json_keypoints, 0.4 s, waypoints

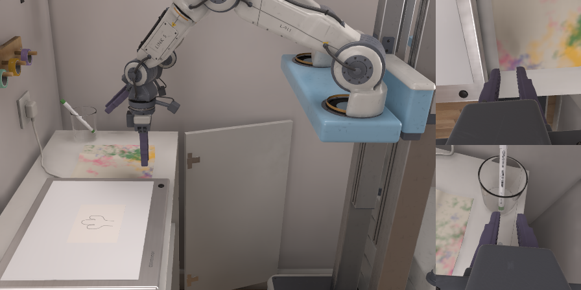R 893 -260 98, 72 2 -69, 10 -99 8, 22. L 758 12 57, 0 0 -100, 3 -100 0, 22. Camera 626 1176 653, -5 -90 -43, -100 4 3
{"right": {"points": [806.3, -262.2, 181.2, 890.4, -238.8, 96.2, 894.8, -280.9, 99.6]}, "left": {"points": [758.4, 12.6, 176.9, 758.5, -8.6, 56.9, 757.3, 33.4, 56.9]}}

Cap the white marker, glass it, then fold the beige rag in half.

{"right": {"points": [783.8, -207.1, 198.0, 813.0, -191.0, 80.8, 814.7, -233.3, 83.1]}, "left": {"points": [758.5, 12.9, 176.9, 758.6, -8.3, 56.9, 757.4, 33.7, 56.9]}}
